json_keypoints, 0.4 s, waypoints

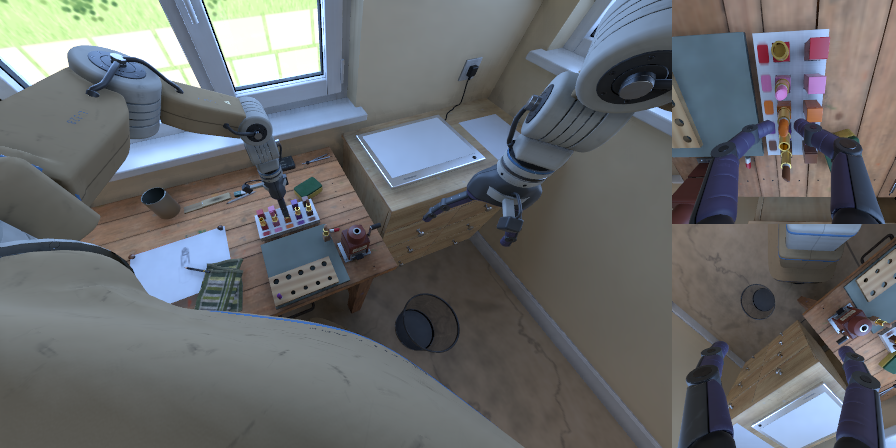R 390 -123 298, 0 0 -100, 0 100 0, 126, tips 0 -74 146, 0 74 147. L 421 345 86, 0 -4 -100, 73 68 -3, 22, tips 0 20 146, 0 -19 146. Base. Camera 83 28 672, 50 20 -84, 37 -93 0
{"right": {"points": [390.5, -123.1, 417.8, 390.3, -196.4, 297.9, 390.3, -50.3, 297.6], "thumb": [0.0, -74.4, 146.1], "index": [0.0, 73.6, 146.7]}, "left": {"points": [421.4, 349.3, 206.3, 436.2, 358.8, 85.8, 405.7, 330.2, 87.0], "thumb": [0.0, 19.7, 146.1], "index": [0.0, -18.7, 146.3]}, "base": [0.0, 0.0, 0.000]}

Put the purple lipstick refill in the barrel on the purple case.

{"right": {"points": [390.7, -123.1, 417.7, 390.5, -196.3, 297.8, 390.5, -50.2, 297.6]}, "left": {"points": [420.4, 348.9, 230.3, 435.4, 358.6, 109.8, 404.4, 329.5, 111.1], "thumb": [0.0, 20.0, 146.1], "index": [0.0, -18.8, 146.3]}}
